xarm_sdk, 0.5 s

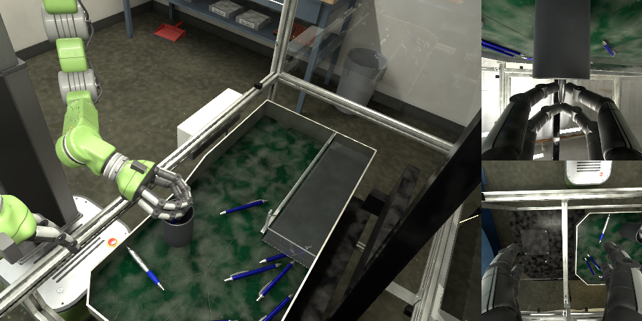R 572 -276 1108, 0 0 -100, 0 100 0, 126, tips 18 -74 147, 18 74 147, -18 74 147, -18 -74 147. L 596 42 963, 92 24 -31, -26 97 0, 7, tips 18 12 146, 18 -11 146, -18 -5 145, -18 5 145. Camera 906 -329 1593, -32 63 -71, 83 54 11
right.set_servo_cartesian([572.4, -275.8, 1108.0, 179.9, -0.1, 180.0])
right.set_gripper_position(850)
right.move_thumb(18.4, -73.8, 146.7)
right.move_index(18.4, 73.6, 146.7)
right.move_middle(-18.4, 73.6, 146.7)
right.move_ring(-18.4, -73.6, 146.7)
left.set_servo_cartesian([596.3, 41.9, 962.7, -180.0, 72.0, -165.1])
left.set_gripper_position(47)
left.move_thumb(18.5, 11.6, 146.3)
left.move_index(18.4, -11.4, 146.2)
left.move_middle(-18.4, -5.4, 144.9)
left.move_ring(-18.4, 5.3, 144.9)

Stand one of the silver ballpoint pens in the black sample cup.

right.set_servo_cartesian([572.6, -276.0, 1107.9, 180.0, -0.1, 180.0])
left.set_servo_cartesian([598.1, 41.9, 958.9, -180.0, 72.0, -165.1])
left.set_gripper_position(0)
left.move_thumb(18.4, 5.5, 143.6)
left.move_index(18.4, -4.4, 144.2)
left.move_middle(-18.4, -0.3, 142.9)
left.move_ring(-18.4, 0.3, 142.9)
